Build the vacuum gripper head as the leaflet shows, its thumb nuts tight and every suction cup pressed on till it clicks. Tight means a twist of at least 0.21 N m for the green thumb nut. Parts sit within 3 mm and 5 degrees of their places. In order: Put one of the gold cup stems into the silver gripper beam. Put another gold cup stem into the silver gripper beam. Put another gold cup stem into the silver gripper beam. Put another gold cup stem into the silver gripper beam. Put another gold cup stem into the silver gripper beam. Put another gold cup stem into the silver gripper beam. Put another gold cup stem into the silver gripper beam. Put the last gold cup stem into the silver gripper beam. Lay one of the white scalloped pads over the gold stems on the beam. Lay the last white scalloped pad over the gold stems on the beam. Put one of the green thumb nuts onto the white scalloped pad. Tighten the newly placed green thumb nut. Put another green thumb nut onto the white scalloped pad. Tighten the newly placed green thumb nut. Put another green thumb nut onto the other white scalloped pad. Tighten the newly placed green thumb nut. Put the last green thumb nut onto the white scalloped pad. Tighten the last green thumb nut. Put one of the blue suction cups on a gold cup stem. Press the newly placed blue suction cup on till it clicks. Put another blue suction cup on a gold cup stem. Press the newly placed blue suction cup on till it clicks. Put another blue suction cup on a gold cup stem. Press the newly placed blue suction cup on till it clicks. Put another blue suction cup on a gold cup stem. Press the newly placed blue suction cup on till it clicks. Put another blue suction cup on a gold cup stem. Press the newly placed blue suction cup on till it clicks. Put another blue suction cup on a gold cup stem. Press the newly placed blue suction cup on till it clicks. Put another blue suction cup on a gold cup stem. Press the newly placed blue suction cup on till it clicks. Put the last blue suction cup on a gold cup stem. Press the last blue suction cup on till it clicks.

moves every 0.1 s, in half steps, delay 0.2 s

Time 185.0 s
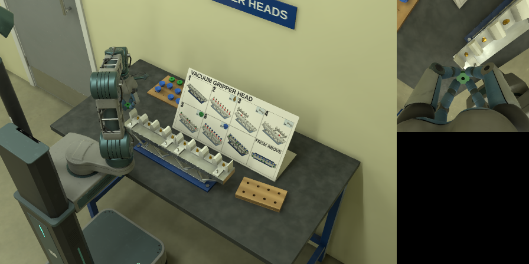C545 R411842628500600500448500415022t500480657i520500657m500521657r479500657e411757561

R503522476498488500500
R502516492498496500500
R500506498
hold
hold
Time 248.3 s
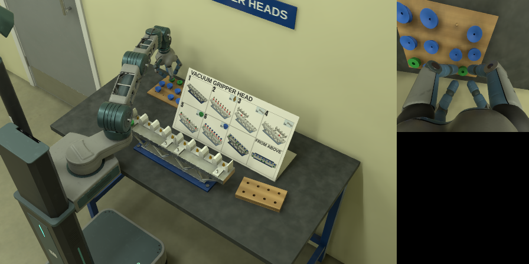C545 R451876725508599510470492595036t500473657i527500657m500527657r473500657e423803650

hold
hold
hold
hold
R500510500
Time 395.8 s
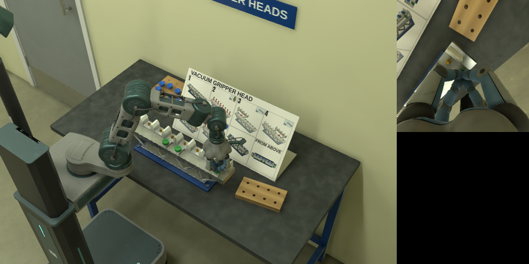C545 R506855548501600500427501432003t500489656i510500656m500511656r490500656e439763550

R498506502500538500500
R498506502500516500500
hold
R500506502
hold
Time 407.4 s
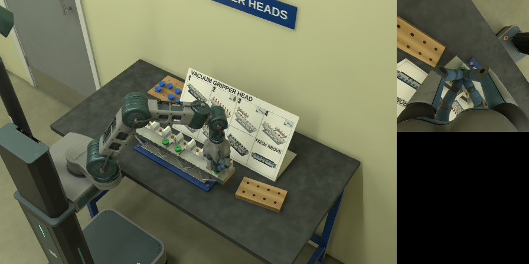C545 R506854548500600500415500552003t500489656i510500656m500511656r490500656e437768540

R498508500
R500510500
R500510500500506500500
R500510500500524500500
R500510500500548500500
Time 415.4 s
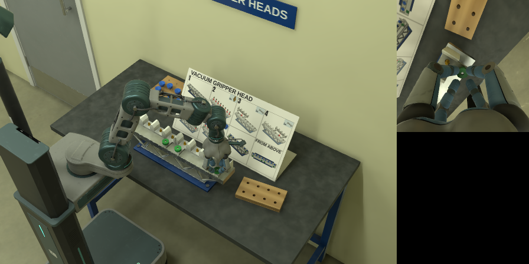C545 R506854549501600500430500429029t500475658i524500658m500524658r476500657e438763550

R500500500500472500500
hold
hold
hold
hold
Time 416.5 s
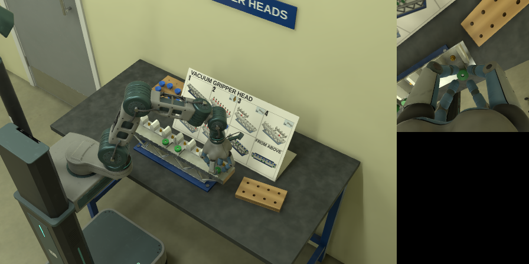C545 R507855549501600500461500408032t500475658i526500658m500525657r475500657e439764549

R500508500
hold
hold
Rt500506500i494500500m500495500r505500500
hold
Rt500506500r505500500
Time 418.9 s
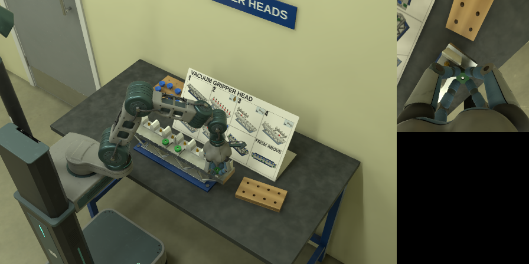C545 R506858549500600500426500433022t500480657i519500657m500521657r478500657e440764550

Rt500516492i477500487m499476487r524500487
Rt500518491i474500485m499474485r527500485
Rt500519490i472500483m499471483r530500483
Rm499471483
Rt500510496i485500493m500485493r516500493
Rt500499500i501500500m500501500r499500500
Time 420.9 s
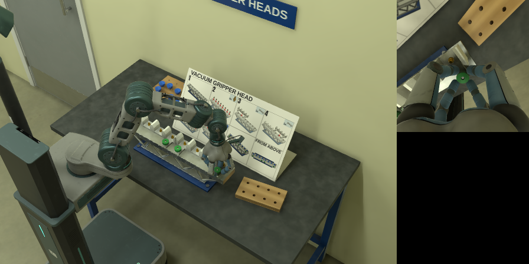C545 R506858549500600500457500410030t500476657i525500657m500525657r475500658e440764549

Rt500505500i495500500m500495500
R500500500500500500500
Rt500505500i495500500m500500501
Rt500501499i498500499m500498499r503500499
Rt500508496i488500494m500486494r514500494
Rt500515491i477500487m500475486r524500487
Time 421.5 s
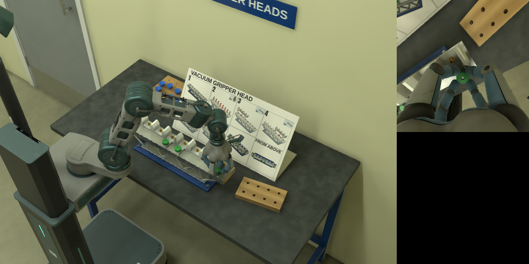C545 R506858549500600500458500409027t500478658i522500658m500524658r475500658e440764549

Rt500520489i471500483m500469482r530500483
hold
hold
R498498500500510500500t500518491i474500484
R498498500500522500500
R498498500500534500500
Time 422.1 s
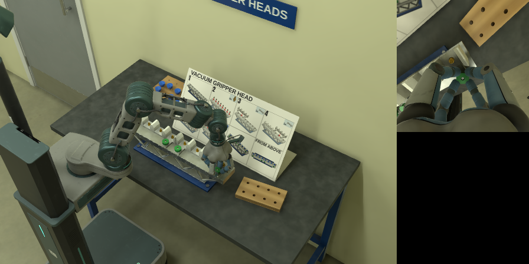C545 R507858549500600500457500410023t500480656i519500657m500522657r477500657e440764549

R498498500500542500500
R498498500500546500500
R498498500500546500500e498500498
R500498500500538498500
R500498500500528498500
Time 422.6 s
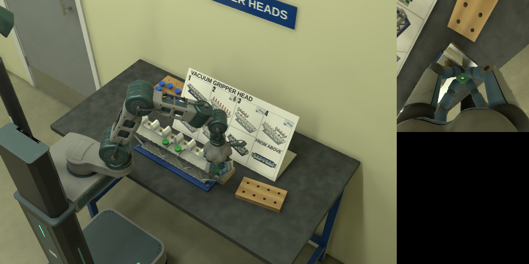C545 R507858549500600499430499429023t500481656i520500657m500522657r477500657e440764550

R500498500500518500500
hold
hold
hold
hold
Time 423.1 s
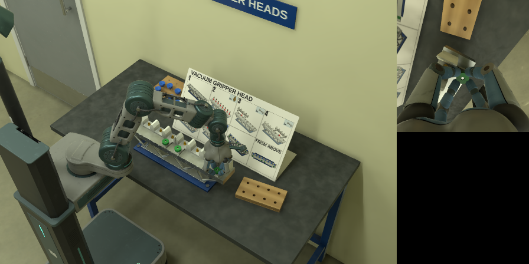C545 R506858548500600499419500442022t500481656i519500657m500522657r478500657e440764550

R500498502
hold
Rt500517491i473501484m499470482r528501484
hold
hold
Rt500509496i486501493m500484492r515501493
Rt500501500i501500500m500501500r501500500
Rt500498500i502500500m500502500r498500500
hold
R498498500
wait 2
Rr501500500
R500500500500484500500i499500499
R500500500500456500500
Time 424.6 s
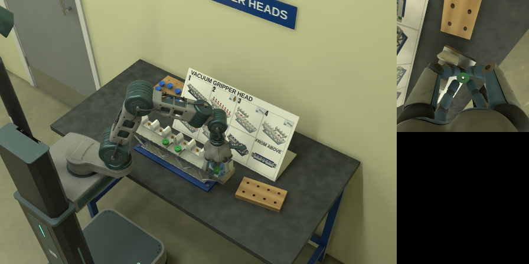C545 R506858549500600500418500443028t500478657i523500657m500525658r476500657e440764550

R500500500500436500500
R498500500500428500500
R498500500500444500500
R500500500500472500500
R500500500
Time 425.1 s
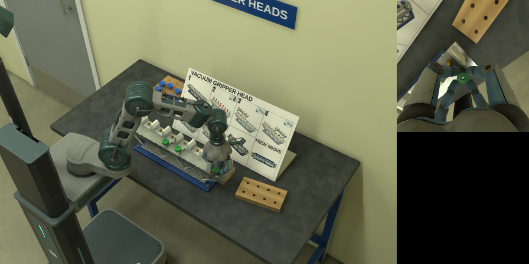C545 R506858549500600499447500415028t500478657i522500657m500525658r476500657e440764549

hold
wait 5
Rt500498501i497500501m500495500r504500500
hold
Ri500500501m500495500r499500500
R500502500t500503499i496500498m500495498r506500498
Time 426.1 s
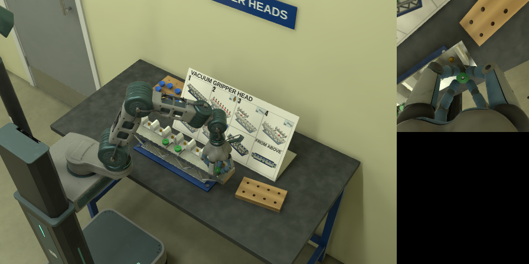C545 R506858549500600500458500409027t500478657i522500657m500524657r476500657e440764549

R500502500t500511495i484500491m500484491r517500491
Rt500518491i474500485m500474484r527500485
Rt500518490i472500483m500472483r529500483
Rt500517491i473500484
R500498500500510500500
R500498500500522500500
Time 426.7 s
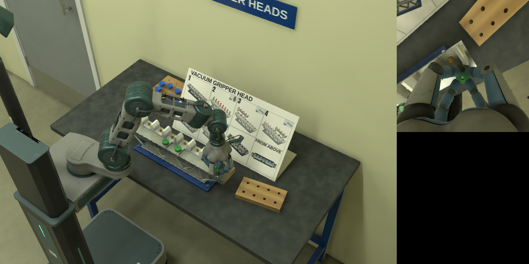C545 R506858549500600500458500409022t500479656i519500656m500520657r479500657e440764549

R500498500500534500500
R500498500500542500500
R500498500500546500500
R500498500500548498500e498500498
R500498502500540498500
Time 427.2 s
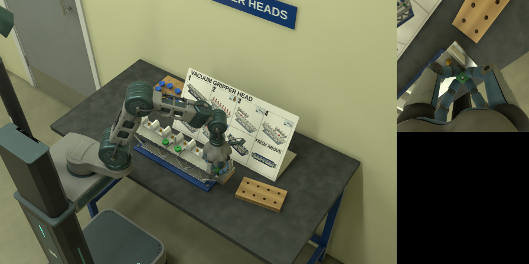C545 R506858549500600500440500420022t500479656i519500656m500520657r479500657e440764550

R502498502500530500500
R502498502500518500500
hold
hold
R502498502500504500500t500512494i479500489m500479489r522500489
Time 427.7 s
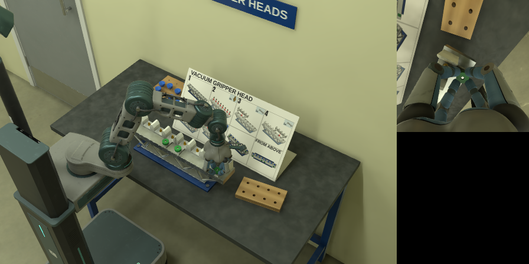C545 R506858549500600499419500441022t500479656i519500656m500520657r479500657e440764550

Rt500504498i493500497m500493497r508500497
Rt500499500i501500500m500501500r499500500
Rt500499500i501500500m500501500r499500500
R500494500
R500478500
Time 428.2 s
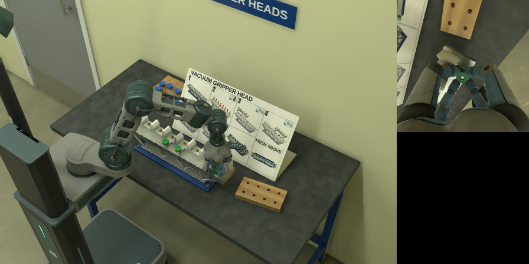C545 R506858549500600500419500442024t500478656i521500657m500522657r477500657e440764550

R500460502r501500499
R497452504500496500500i501500499m500500499
R497454506500490500500t500499501i502500500m500502500r499500500
R492460509500482500500t500498501i503500500
R489464514500474500500i503500501
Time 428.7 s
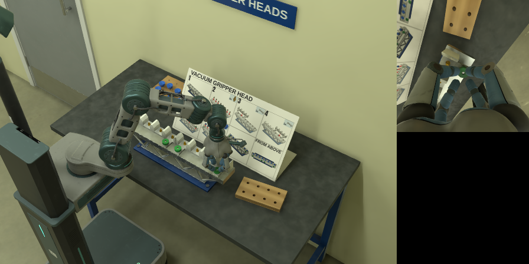C545 R506851549500600500419500441025t500478656i521500657m500522657r477500657e437762551

R489472514500476502500
R494480509500482502500
R497492506502490500500m500501500
R500498502
R500500500500500500500
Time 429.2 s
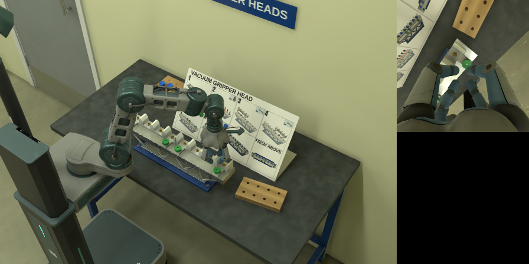C545 R504842552500600499431500428029t500476657i524500657m500524657r476500657e434761551

hold
R500500500
hold
Rt500496502i505500502m500504502r494500502
Rt500479506i523500507m500520506r474500506
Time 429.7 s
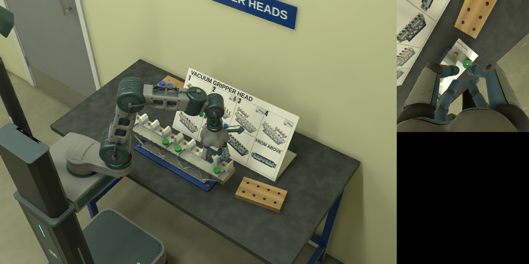C545 R504842552500600500432500427030t500476657i525500657m500525657r476500657e433761551

Rt500455506i560500503m500543506r444500504
Rt500448502i583500487m500554501r421500490
Rt500453495i574500477m500552495r431500482
Rt500471493i541500482
Ri516500490m500517495
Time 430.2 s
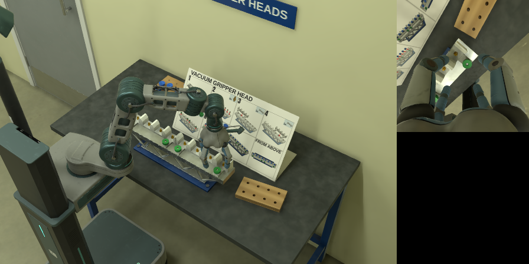C545 R504842552500600500432500427105t500435664i575500663m500560664r428500663e433761551

Rt500495498i510500492r487500490
Ri509500493r490500492
R495498505500496500500r492500493
R485498513500490500500
R473496525500480500500t500502501m500497501
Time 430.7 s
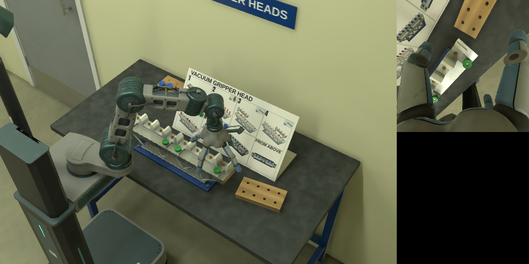C545 R504842552500600500432500427160t500407657i620500641m500593658r380500642e433761551

R463494536500470500500t500509503i498500502m500486504r502500502
R455494542500464500500t500505500i500500499m500495500r499500500
R449494545500462502500e457490500
R446494547500460502500t500502499i501500499m500502499
R446494547500460502500t500505501i499500501m500491502r502500502
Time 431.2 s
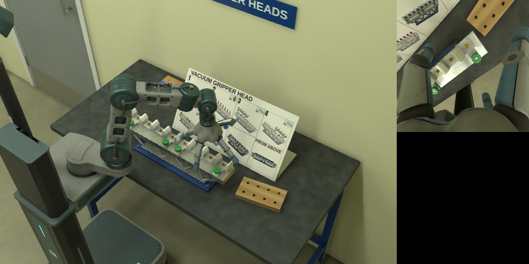C545 R497841559501600500448500414153t500413659i623500639m500585660r377500639e426758553

R448494549500460500500t500503499i500500499m500497499r500500499
R448494549502460500500t500504500i500500499m500498500r500500499
R447494545502460502500t500506501i498500502m500493501r502500501
R447494545500460502500t500503500i501500500m500499499r499500499
R446494547500460502500t500509499m500492498
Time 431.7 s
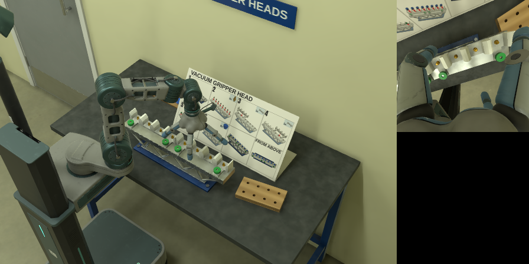C545 R483840572501600500483500402146t500417658i623500638m500582659r377500639e415757553

R446494547500460502500t500508499m500494498
R449494545500460502500t500510499m500491499
R449494545502460500500t500501500m500498500e479502484
R446494547502460500500t500507500i498500502m500488501r501500502e483504482
R447494545500460502500t500505500i499500500m500495500r500500501
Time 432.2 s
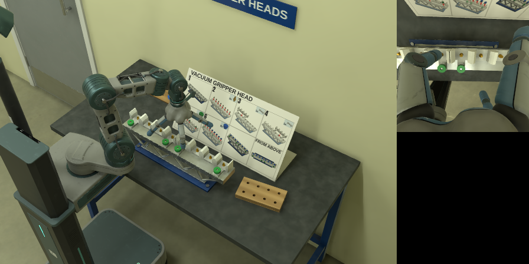C545 R469838583501600499520499402126t500429658i624500638m500573658r376500637e406757552

R446494547500460502500t500511500m500489500
R448494549500460502500t500504500m500495500r501500501
R446492547500460502500t500510499i497500502m500485499r503500503
R446492547502460502500t500505500i501500499m500496500r500500499
R448494547502460500500t500505500i501500499m500496500r499500499
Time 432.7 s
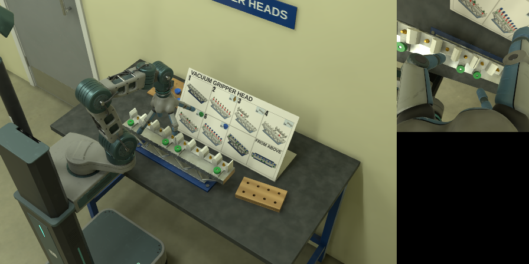C545 R455837596501600499554499416105t500438658i623500639m500563658r376500638e402758548

R446494547500460500500t500505500m500496500
R448494547500460502500t500506500i499500501m500490499r501500500
R448496547500460502500t500504500i501500500m500496500r500500499
R452496550502460502500t500505500m500495500
R454496550500462500500t500505500m500495500r499500499
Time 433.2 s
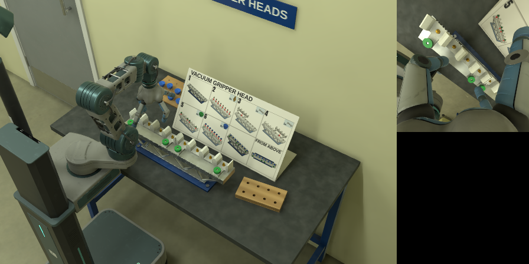C545 R440835608501600499581499441087t500447657i624500638m500553658r376500638e403759547

R459498553500460500500t500505500
R463500554500460502500t500505500m500495500
R469502553502460502500t500505500m500495500
R474504552502460500500t500505500m500495500
R478506551500460500500t500506499i499500501m500491498r501500501
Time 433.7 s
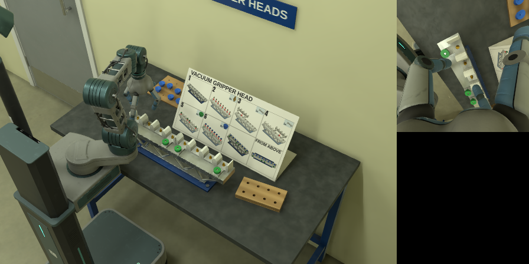C545 R429834622501600499596499474073t500454657i624500638m500546657r376500638e408759554

R482506552500460500500t500504500i499500500m500496500r500500501
R486508550500460500500t500506499i499500501m500491498
R491508549502460500500t500512496i496500504m500482494r504500504
R494510550502460500500t500503499i501500500m500496499r501500501
R496510552500460500500t500497501m500505502r499500499
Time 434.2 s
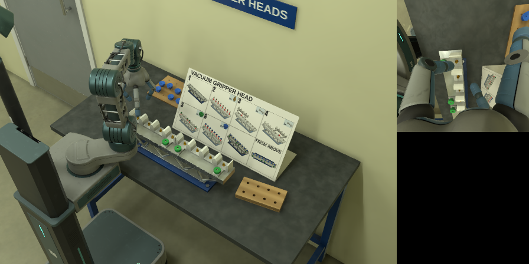C545 R423836635500600499599500510057t500462657i623500639m500537657r376500638e410757566

R498512555500460500500t500496502m500506503r498500498
R500512555500462500500t500502500i499500501m500497500r501500501
R502512555502462500500t500500501i501500499m500499500r500500499
R502512555502460500500t500504499i499500501m500493498r503500503
R502512555500460500500t500499501i501500499m500504501r499500499
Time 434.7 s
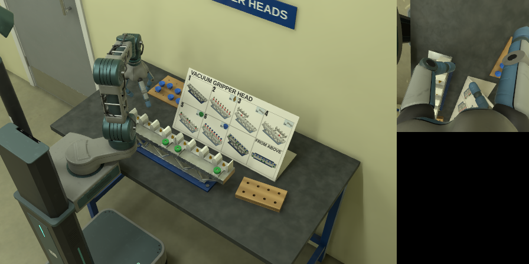C545 R422839649500600499589500545049t500465656i623500639m500533656r377500639e412757580

R502512555500460498500i501500499m500504502
R502512555502460498500t500502501m500501502r498500498
R502512555502460500500t500501500m500499500
R504514554500460500500t500508497i498500502m500487495r502500502
R504516554500460500500t500503499i500500499m500495499r500500499
